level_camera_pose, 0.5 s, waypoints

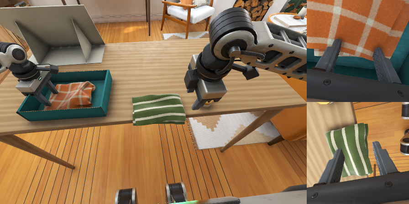R 121 313 255, -2 99 17, 12 17 -98, 50. L -434 439 360, 0 100 0, 1 0 -100, 56. Base. Head -6 53. Camera 464, 0 79 61, 100 0 0
R530578314498599517512517402050 L392610340500600500501500400056 B500500500 E500500

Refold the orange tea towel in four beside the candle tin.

L391611340500600500501500400053
